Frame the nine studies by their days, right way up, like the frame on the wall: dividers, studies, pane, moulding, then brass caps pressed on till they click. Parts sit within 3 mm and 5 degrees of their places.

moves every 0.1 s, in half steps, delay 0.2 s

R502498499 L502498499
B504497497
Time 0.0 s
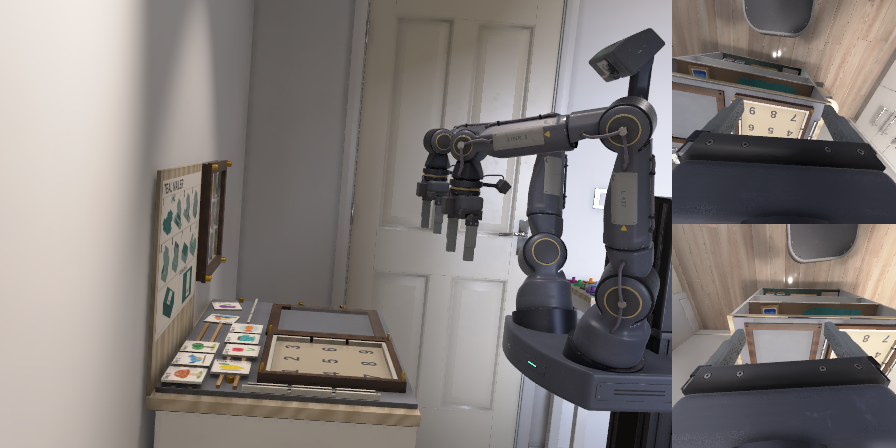C506 R569553704500600500512500401110e645482718 L571555616500600500513500401110e636481574

B513488491
R501500502 L501500502 B525477482
B535468475
B540464471
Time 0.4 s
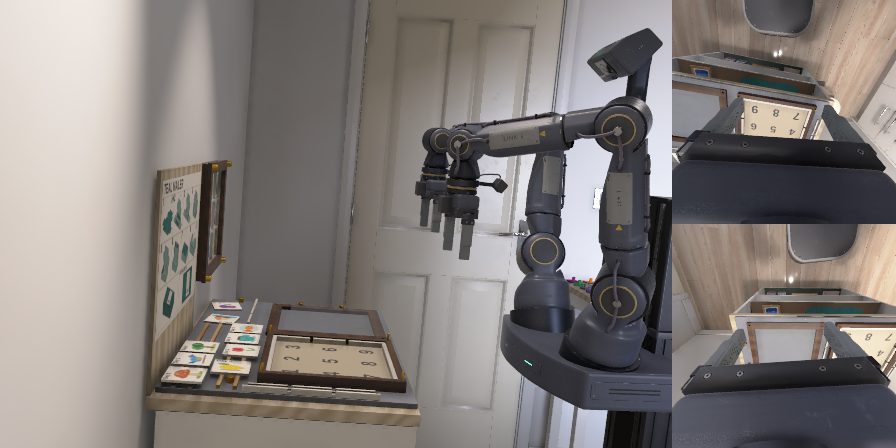C506 R566552709500600500510500400110e641482723 L566555621500600500510500401110e629481578

B538465473
B530471478
B520481485
B510493494
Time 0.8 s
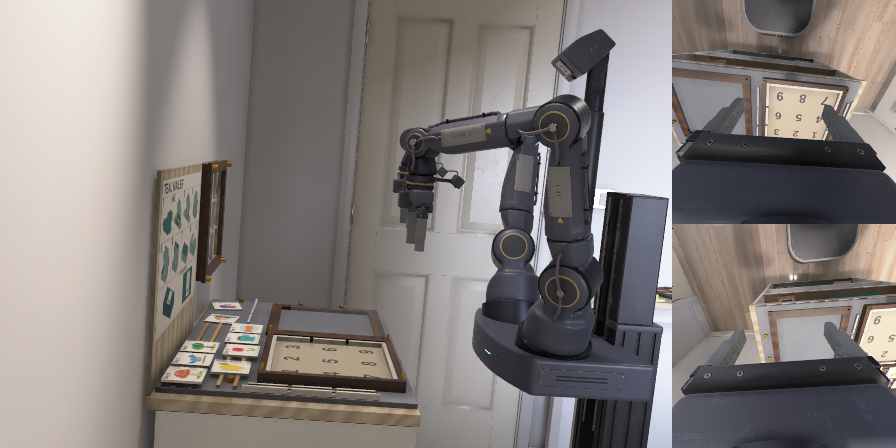C506 R554553728500600500503500400110e633482733 L548555640500600500503500400110e611481590

B513500499
B526501500
B537500500
B537500500
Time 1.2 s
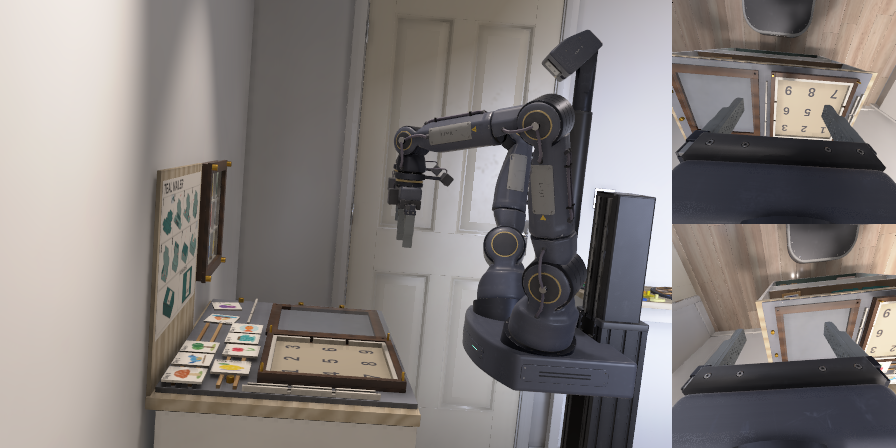C506 R551552732500600500501500400110e628482738 L544555644500600500501500400110e603481595

B526500500
hold
hold
hold
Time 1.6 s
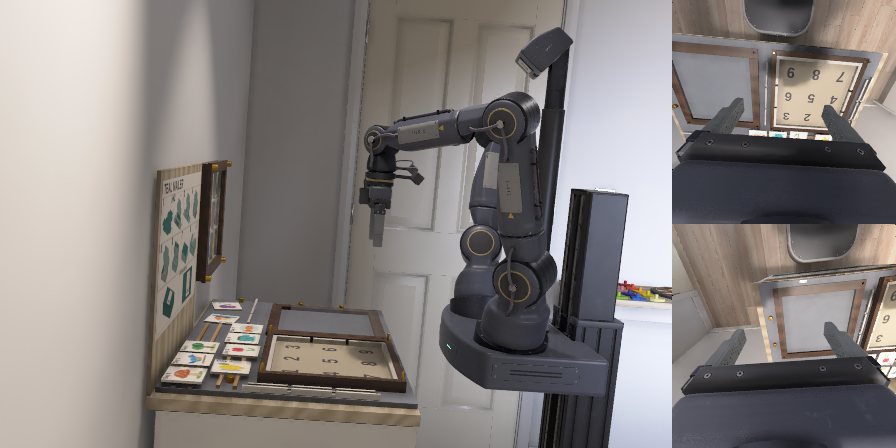C506 R535553732501600500501500400110e614482738 L528556644501600500501500400110e588481595

hold
hold
hold
hold
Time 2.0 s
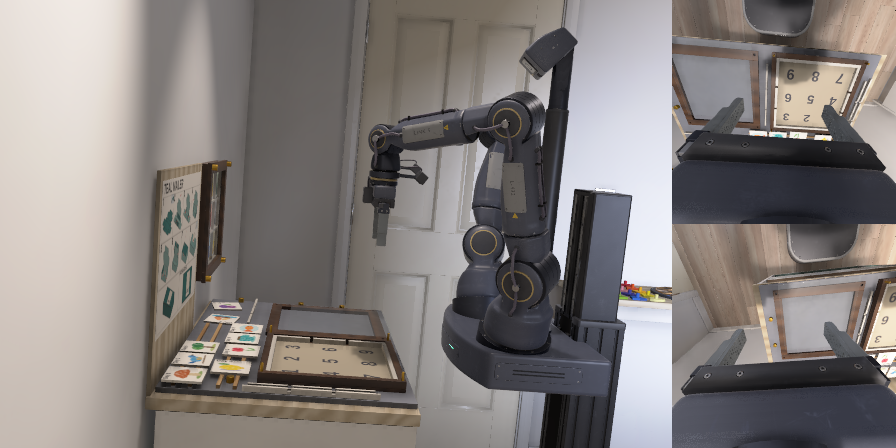C506 R537553732500600500501500400110e614482738 L530555644500600500501500400110e589481595

hold
R484510495500490500460 L506512483
R463524491500478500460 L509528463
R437540485500466500460 L512546440
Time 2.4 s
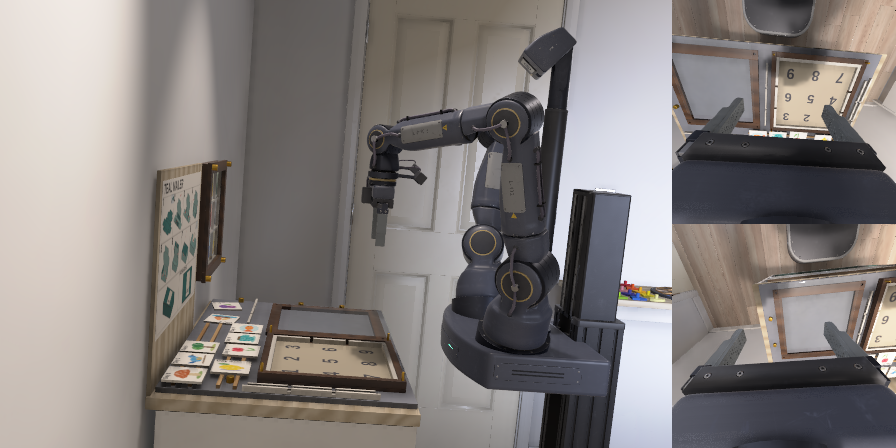C506 R537553732500600500501500400110e614482738 L530555644500600500501500400110e589481595

R421548482500456500500 L516558427
R414554482500452500460 L518564421
R411554481499450503460 L520566418
R413554480499450503460 L520564418
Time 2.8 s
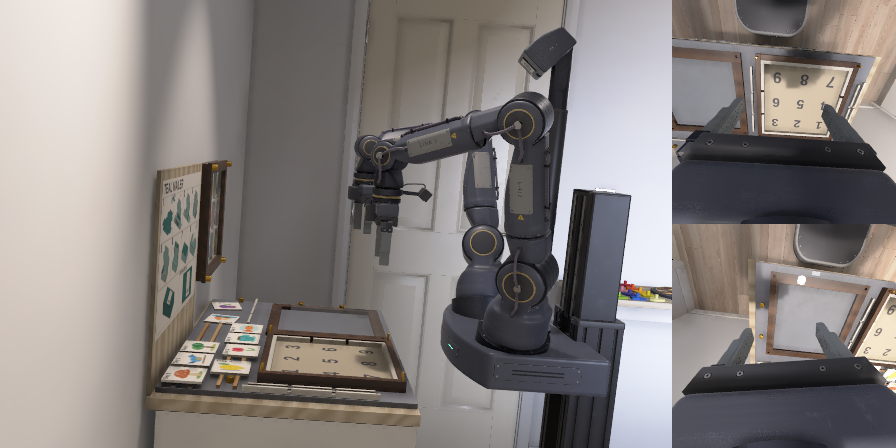C506 R520563729501600500532499405073e594485742 L532568629500600500501500400110e594481589

R413554480501450502460 L520564418
R411554481501450502464 L518564419
R411554481499452503500 L518564421
R410556482499450503500 L518566419
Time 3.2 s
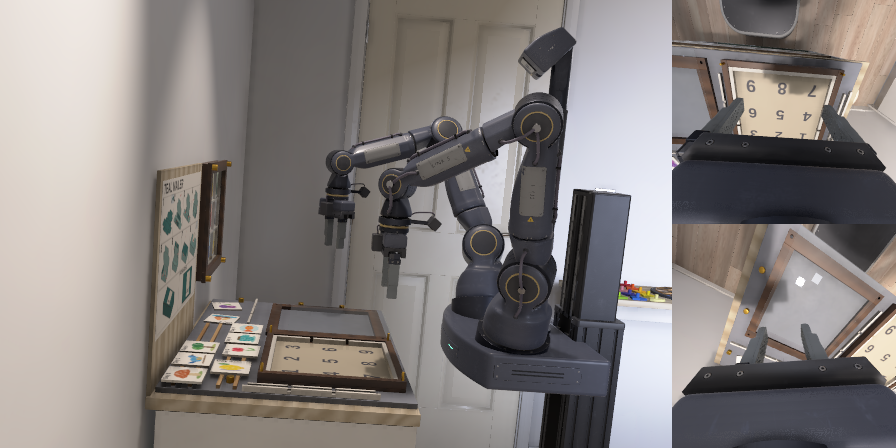C506 R502574725501600500563499422032e573492744 L536581613500600500501500400110e598482585

R412554483501450502500 L518562421
R412554483500450500500 L517550436
R412554483500450500500 L513536454
R412554483499452503500 L507518475
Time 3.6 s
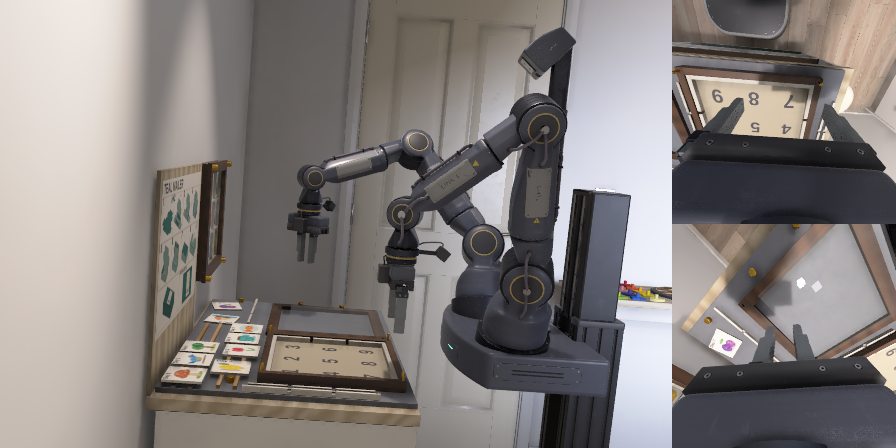C506 R483586721501600500587499450025e554504742 L540594597500600500501500400110e596483584

R411554481499450503500
R412554483499452503500 L502500499
R416556485501454502500
R436560488501464502500
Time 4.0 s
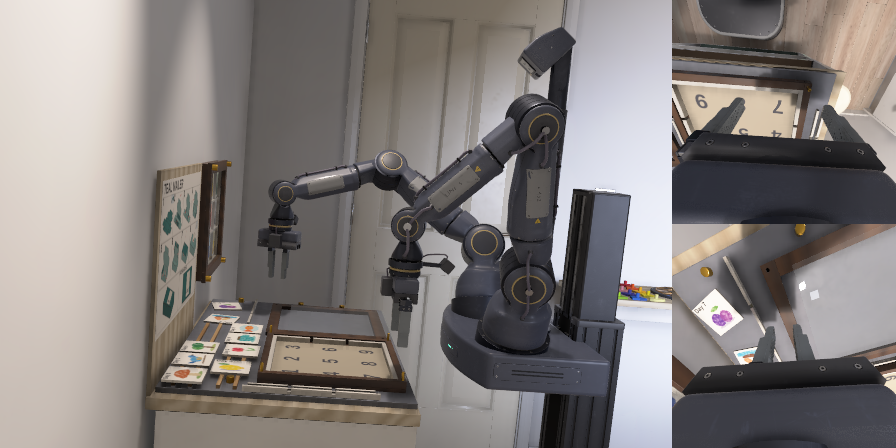C506 R467596717501600499598499479025e541516739 L541597594500600500501500400110e595483583

R461562492501478502500
R485552497501490502500
R496538500
R501518502 L503498501
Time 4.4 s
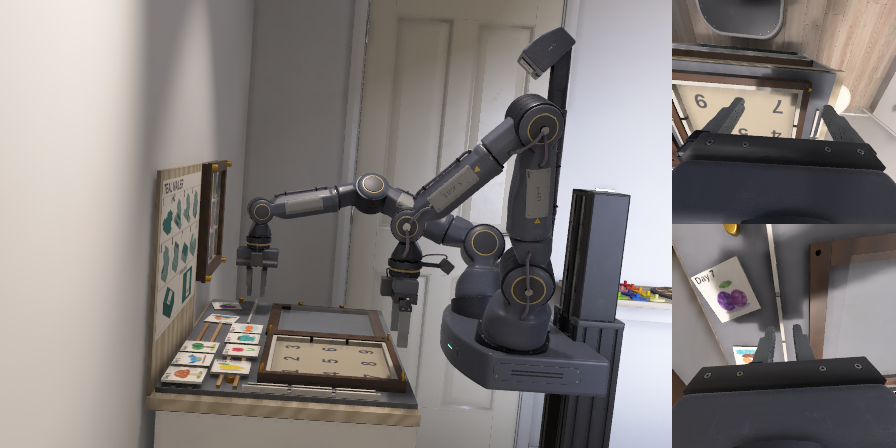C506 R455609715501600500600499501025e530533731 L540597594500600500501500400110e595483583

R503506501
hold
hold
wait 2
R504496500
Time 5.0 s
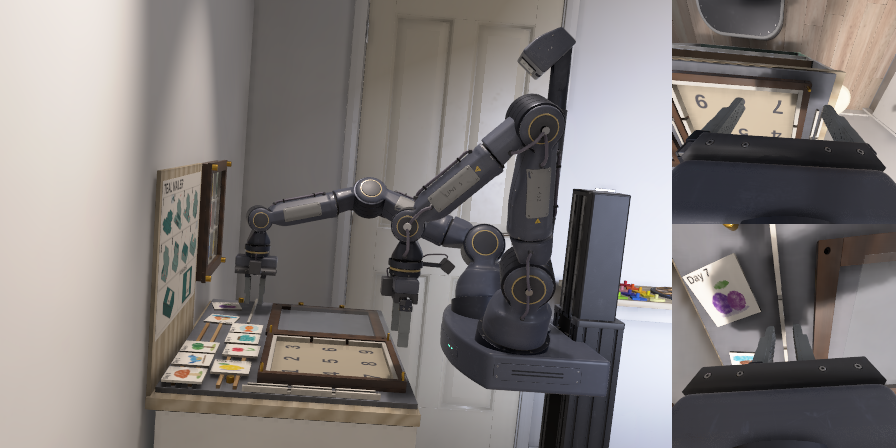C506 R454613715500600500600500502025e529536731 L541597594500600500501500400110e595483583

L503498501
hold
hold
hold
R501514502
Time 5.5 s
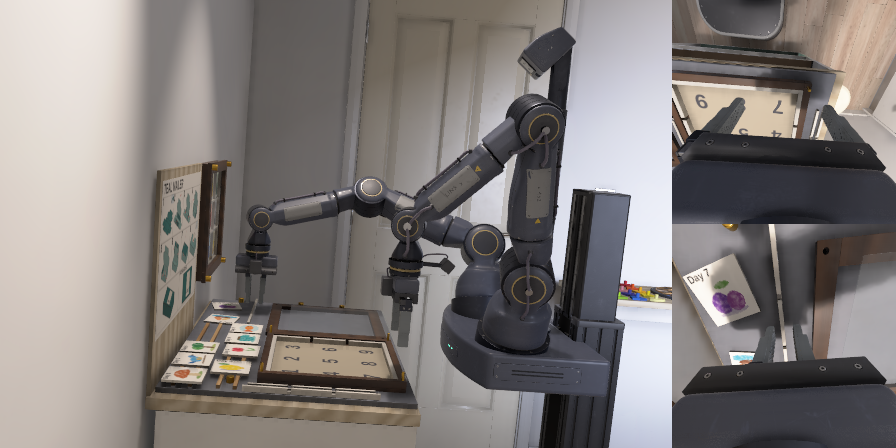C506 R455613715500600500600500501025e529535731 L541597594500600500501500400110e596483583

R499528503498500501500
R499530503
R499520503
R502516499
